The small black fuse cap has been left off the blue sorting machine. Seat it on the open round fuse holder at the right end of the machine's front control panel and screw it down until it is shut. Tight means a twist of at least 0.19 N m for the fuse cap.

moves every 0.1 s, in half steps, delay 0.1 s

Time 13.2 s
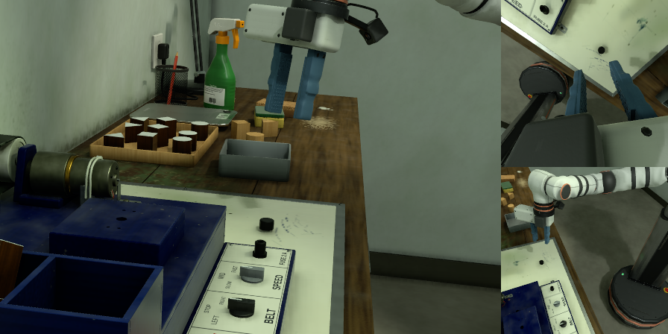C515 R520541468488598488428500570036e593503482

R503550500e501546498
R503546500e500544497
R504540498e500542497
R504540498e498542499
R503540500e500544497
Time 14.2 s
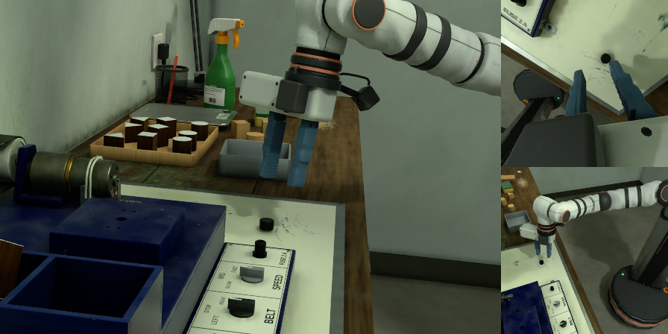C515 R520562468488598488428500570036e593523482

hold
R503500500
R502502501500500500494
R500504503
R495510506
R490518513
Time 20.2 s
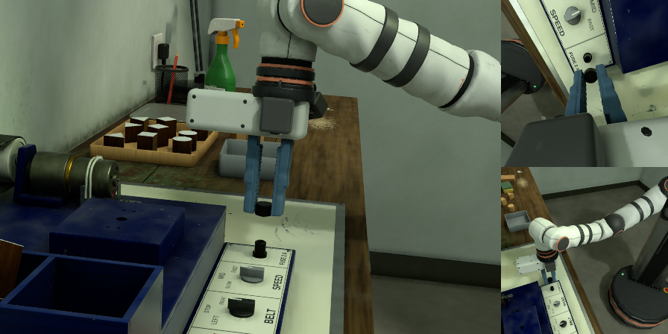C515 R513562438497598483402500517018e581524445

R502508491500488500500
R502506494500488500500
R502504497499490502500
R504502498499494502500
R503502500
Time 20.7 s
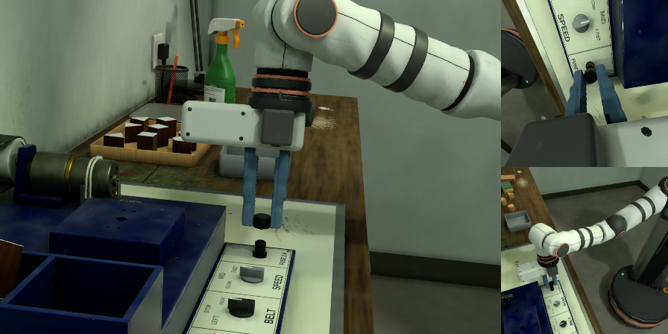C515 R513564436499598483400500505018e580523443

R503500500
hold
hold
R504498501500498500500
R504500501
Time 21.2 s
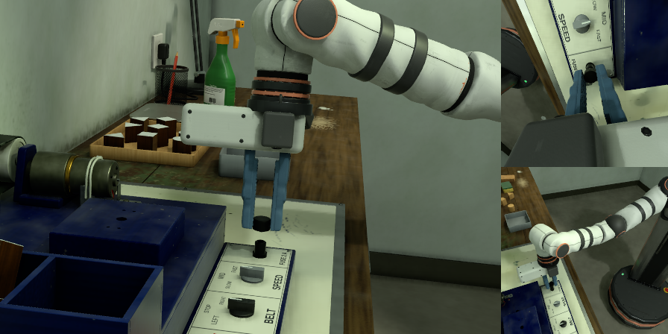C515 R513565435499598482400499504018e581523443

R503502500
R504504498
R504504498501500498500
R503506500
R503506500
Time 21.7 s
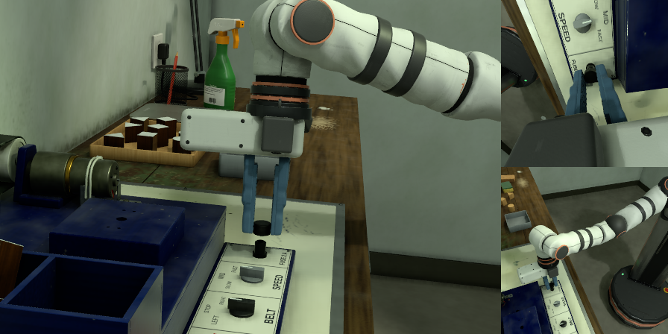C515 R513566435500598483400501503018e580523442

R503508500
R504508501
R506506499
R503504500
R503504500
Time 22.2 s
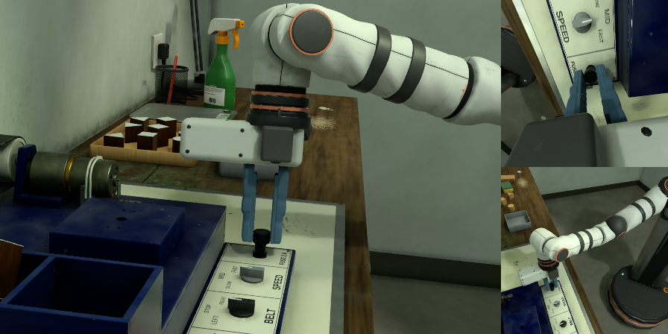C515 R513569435500599483400500503018e581524442

hold
hold
hold
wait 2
R503500500
hold
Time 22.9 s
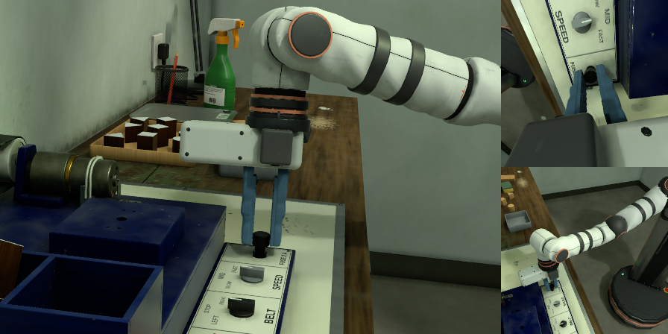C515 R513569435500599483400500503018e581524442

R504500498
R504502498
R504502501
R504502501
hold
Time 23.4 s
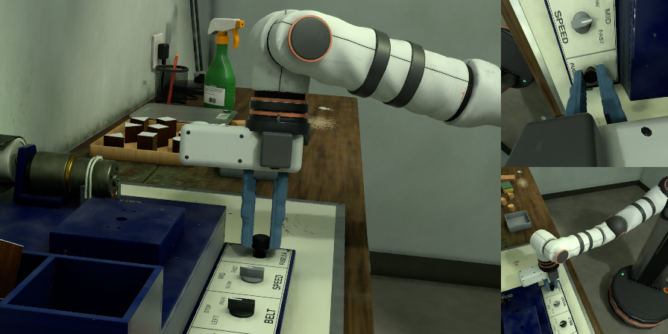C515 R513570435500599483400500503018e581524442

hold
R506498499500506500500
R506500499500512500500
R504500498500518500500
R504500498500524500500
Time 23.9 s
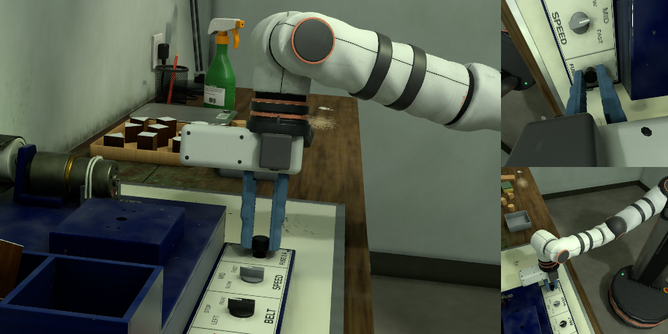C515 R513571435499599483400500508018e581526443

R504500498500530500500
R504500498500536500500
R505500496500538500500
R504498495501538498500
R504498495501538498500
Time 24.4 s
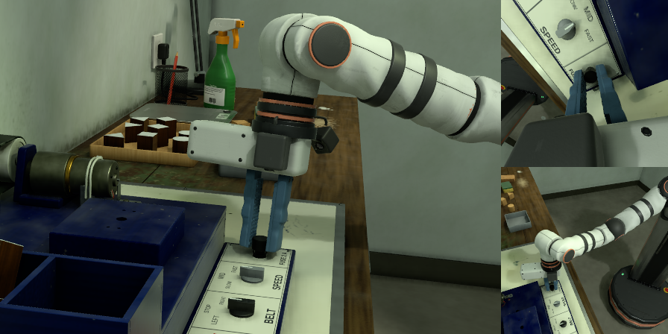C515 R512571435493598484407499538018e583531445

R502498497500538500500
R502498497500538500500
R502498497500538500500
R502498497500536500500
R502498497500536500500
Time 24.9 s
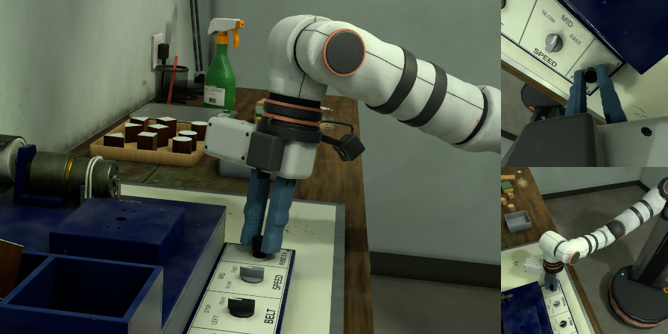C515 R512571434488599488427500569018e585534445

R502498497500538500500
R502498497500538500500
R502498497498538499500
R502498497498538499500
R501498498501538498500
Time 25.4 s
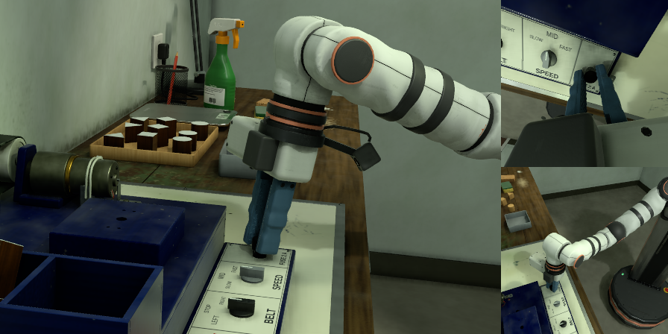C515 R511571434484598492457500590018e585535444

R501498498500536500500
R501498498500536500500
R501498498500538500500
R501498498500538500500
R501498498498538499500
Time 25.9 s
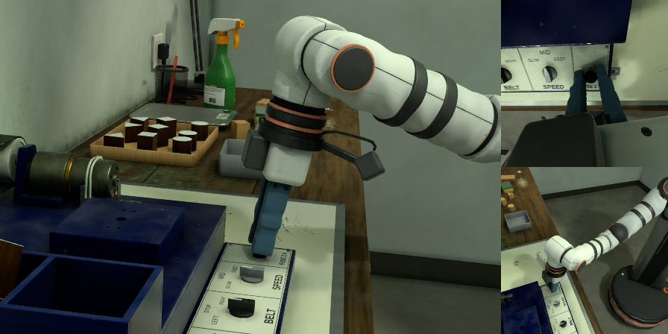C515 R510571433483598499492500600018e585535441

R501498498498538499500
R501498498500538500500
R501498498500538500500
R501498498500536500500
R501498498498536499500
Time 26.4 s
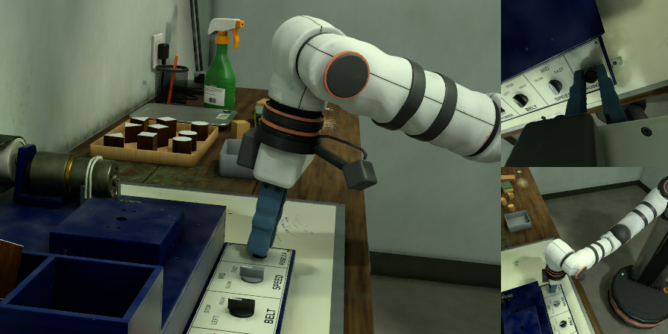C515 R509571434483598505525500597018e585533437

R501498498498538499500
R501498498500538500500
R501498498500536500500
R503498500498532499500
R503498500498526499500
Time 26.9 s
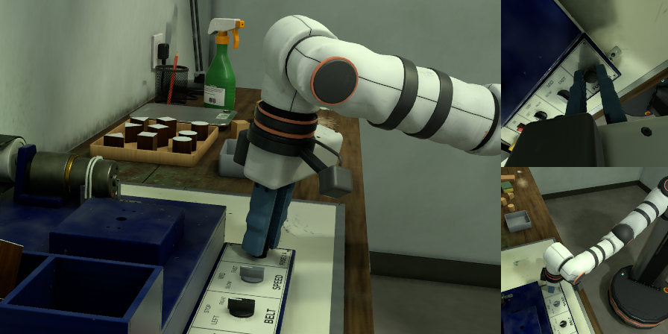C515 R509571434486598511561500580018e583528433

R503498500500520500500
R502498497500514500500
hold
hold
R502498497500500500515
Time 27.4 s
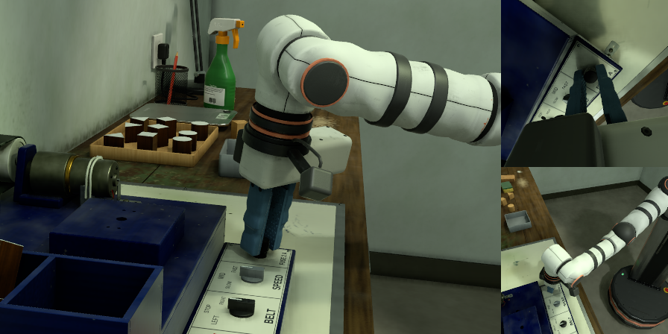C515 R509571434488598513573500568018e582525431

R504498498500500500509
hold
hold
R503496500
hold
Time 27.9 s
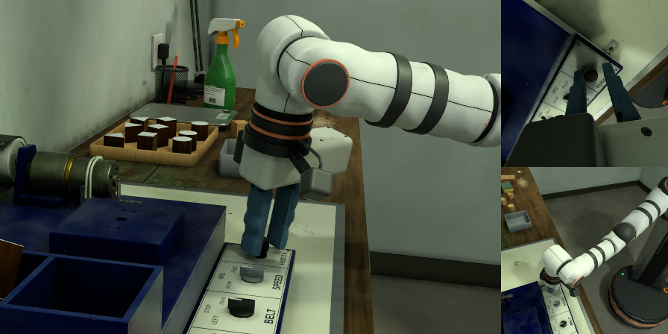C515 R509571434489599513573500568027e582525431

R503498500
R501498498500494500500
R501498496500488500500
R501498496499482502500
R504498495499476502500
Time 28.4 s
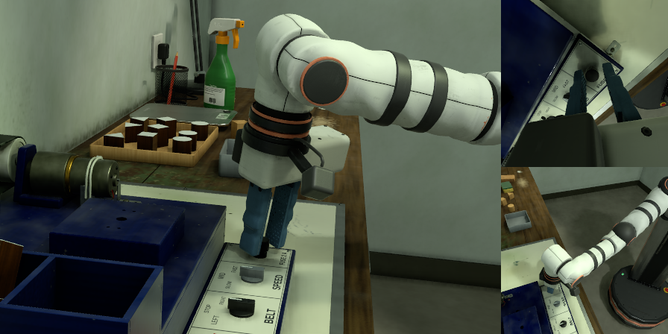C515 R508571434488599512570500571027e582524431

R505498496500470500500
R504498498500466500500
R506498499500462500500
R507498498500462500500
R507500498500462500500
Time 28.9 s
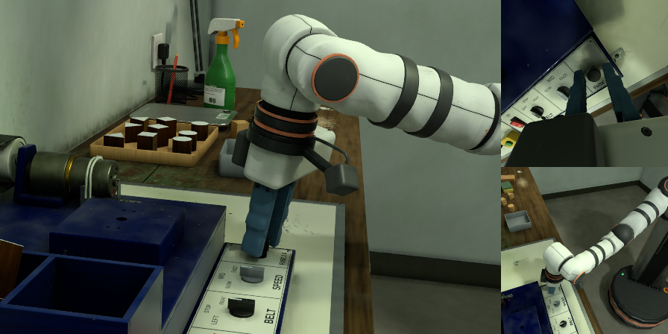C515 R509571433485599508546500589027e583529434

R507498498500462500500
R507498498500464500500
R508498499500464500500
R507498501499462502500
R506498499499462502500
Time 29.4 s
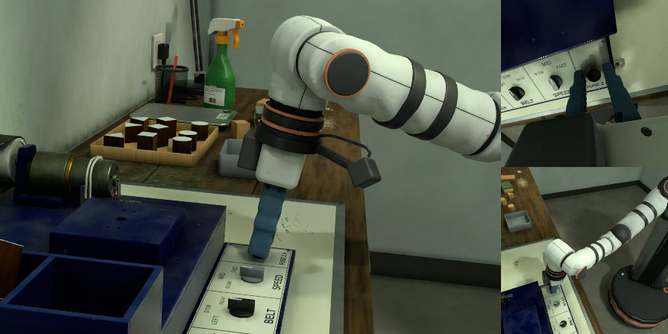C515 R510571432484599502511500599027e585533438

R506498499500464500500
R507498501500464500500
R507498501500462500500
R507498501500462500500
R507498501499464502500
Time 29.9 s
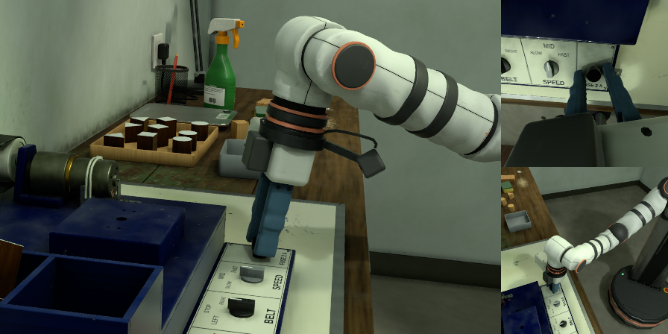C515 R511571432484599496474500596027e585535442

R506498502499464502500
R506498502500464500500
R506498502502464501500
R506498502502462501500
R506498502500462500500
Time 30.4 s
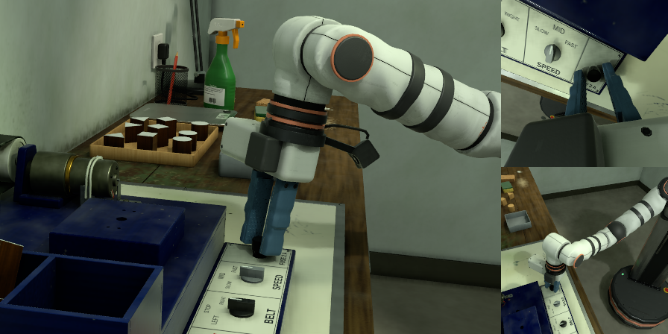C515 R512571433486599490444500583027e585535444

R506496502499464502500
R505498504499464502500
R506498505500462500500
R505498504500462500500
R505498504500464500500
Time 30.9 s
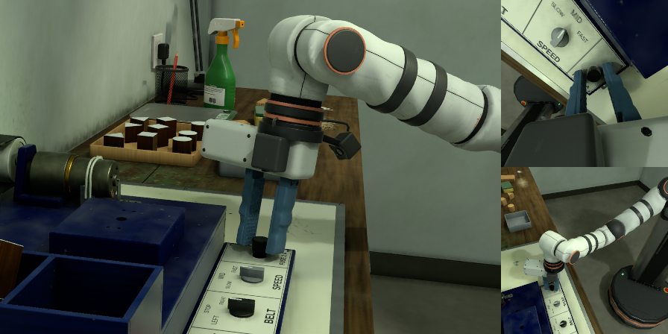C515 R513571434491599486416500554027e584533446

R505498504500464500500
R503498502499462502500
R502498504499464502500
R502498504500468500500
R500498503502474501500
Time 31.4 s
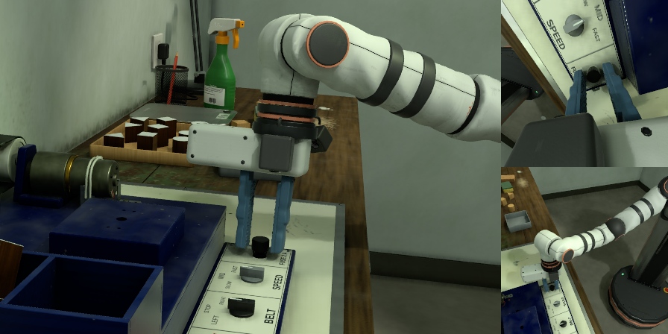C515 R513571435497598483402500521027e583529445

R500496503502482501500
R502496501500486500500
hold
hold
hold
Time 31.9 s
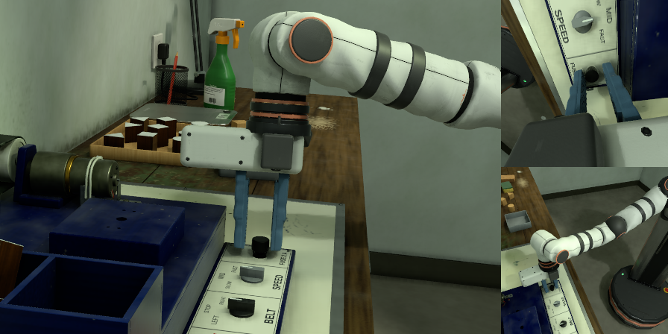C515 R513571435500599483400501504027e581525442

R503500500499500502495
R501500498
hold
hold
hold
R503498500502500501493
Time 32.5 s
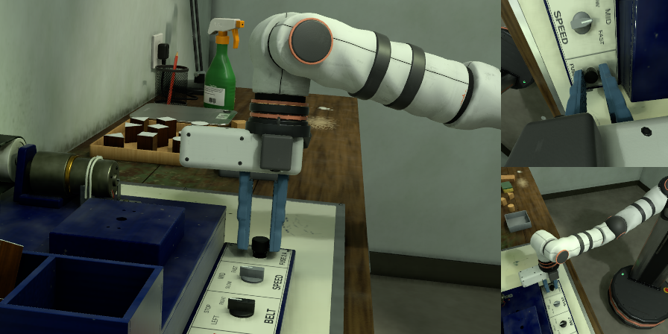C515 R513571435499598482400500504022e581525442

hold
R503498500500500500500
hold
R504498501500504500496
R503498500500508500500
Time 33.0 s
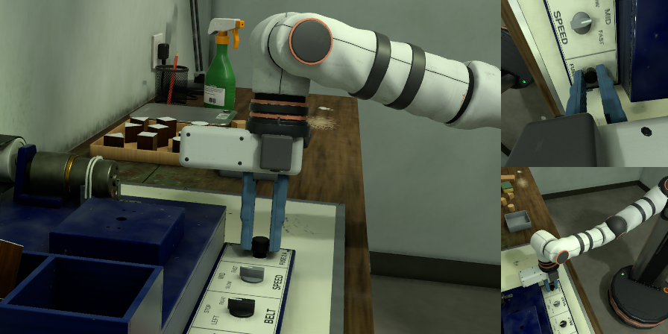C515 R513571435499598483400500504018e581525442

R503498500500514500500
R503498500500522500500
R504498498500528500500
R504498498500532500500
R504498498501536498500
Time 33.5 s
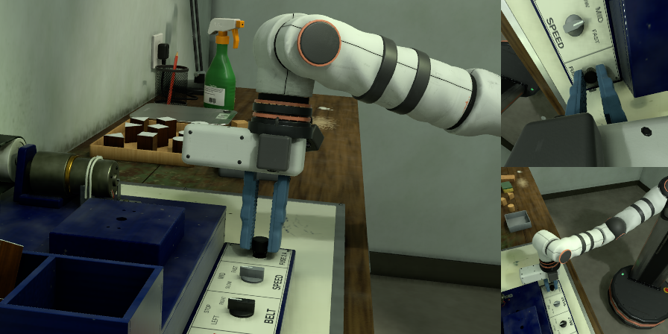C515 R512571435496598483402500521018e582528444

R504498498501538498500
R502498497500538500500
R502498497500538500500
R502498497500538500500
R502498497500538500500
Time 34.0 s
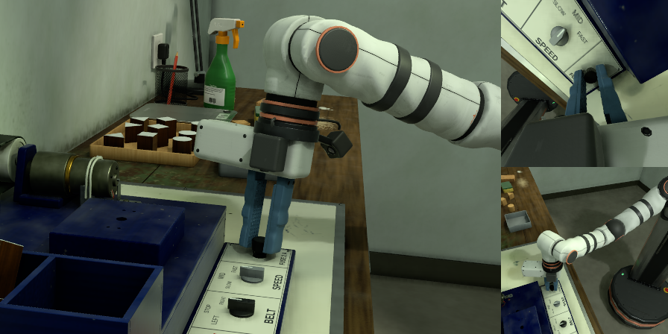C515 R512571434490598486416500554018e584532445

R502498497498538499500
R504498498500540497500
R504498498501540498500
R502498497500538500500
R502498497500538500500
